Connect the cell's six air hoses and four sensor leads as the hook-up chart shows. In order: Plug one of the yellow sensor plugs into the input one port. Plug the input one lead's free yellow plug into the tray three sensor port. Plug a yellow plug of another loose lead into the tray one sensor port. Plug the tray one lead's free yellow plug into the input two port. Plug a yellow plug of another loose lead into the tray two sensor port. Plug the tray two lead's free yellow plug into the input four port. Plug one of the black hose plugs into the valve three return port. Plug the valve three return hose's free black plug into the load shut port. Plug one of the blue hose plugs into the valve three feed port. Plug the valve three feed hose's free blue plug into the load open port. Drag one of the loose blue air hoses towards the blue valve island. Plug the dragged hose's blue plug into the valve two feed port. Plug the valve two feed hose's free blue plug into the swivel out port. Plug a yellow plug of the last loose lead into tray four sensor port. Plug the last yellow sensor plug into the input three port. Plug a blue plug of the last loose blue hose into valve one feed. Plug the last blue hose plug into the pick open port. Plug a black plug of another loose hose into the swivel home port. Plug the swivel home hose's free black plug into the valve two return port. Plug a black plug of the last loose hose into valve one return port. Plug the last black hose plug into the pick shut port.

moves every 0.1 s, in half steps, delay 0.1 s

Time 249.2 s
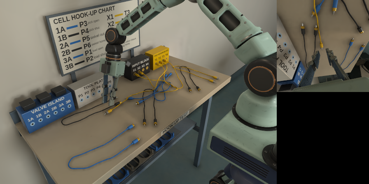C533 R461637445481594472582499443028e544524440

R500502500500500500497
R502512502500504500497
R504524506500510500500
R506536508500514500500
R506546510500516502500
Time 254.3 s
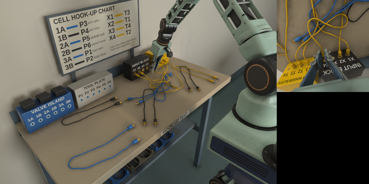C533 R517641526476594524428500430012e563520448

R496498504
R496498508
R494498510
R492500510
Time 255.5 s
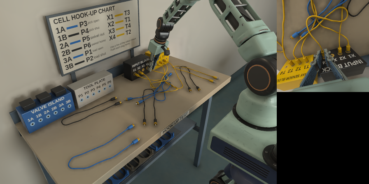C533 R514641530477595523428499430012e560523449

R482498518
R480498520
R480498520
R484496516
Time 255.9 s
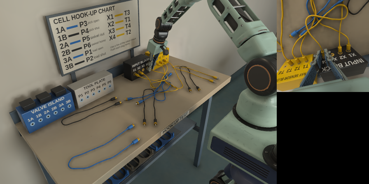C533 R513641531478595522428499430013e559525450

R482496518
R480496520
R478496522
R478496522
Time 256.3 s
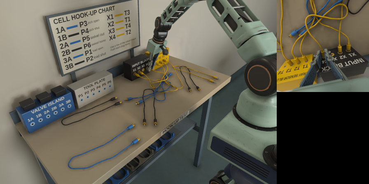C533 R512641531478595521428499430013e559526450

R478494522
R478494524
R498504502500500500500
hold
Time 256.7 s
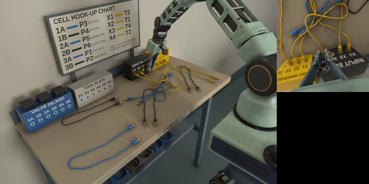C533 R512641531479595521428499430013e558527451

hold
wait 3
R498504502
R500504500
hold
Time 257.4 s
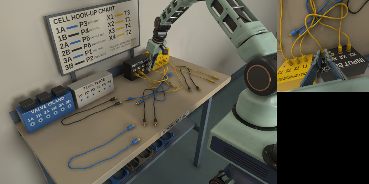C533 R512641531479595521428499430013e558526450

hold
R500504500498500500512
hold
R500502500500500500500
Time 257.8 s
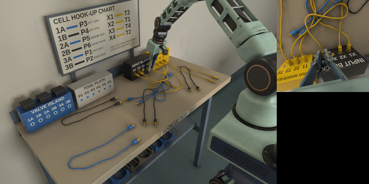C533 R512641531478595521428499430015e559526450

hold
R502490498
R506476494
R502458480500502500500
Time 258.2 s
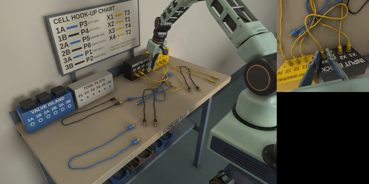C533 R512641531478595521428499430025e559525450

R488444462500506500500
R470450444500520498503
R452466432500540498500
R440484426500554500500
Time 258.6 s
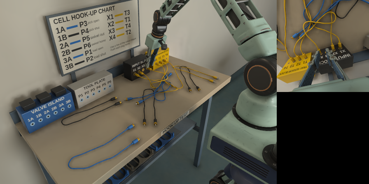C533 R510631523480595523423499436027e557516442

R438494428502562500500
R440500432502564498500
R440502434500564498500
R440502434500564498500
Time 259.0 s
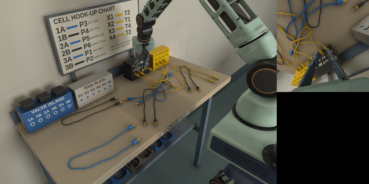C533 R497628508492595530403499475028e539512423

R440500434502564498500
R440502434502562498500
R438504432502562498500
R438504432502564498500
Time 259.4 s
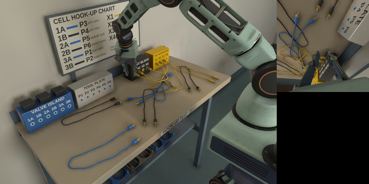C533 R483628493508595531403500523028e522520407

R438504432502564498500
R444506438502560498500
R448510442500554498500
R454516448500544500500
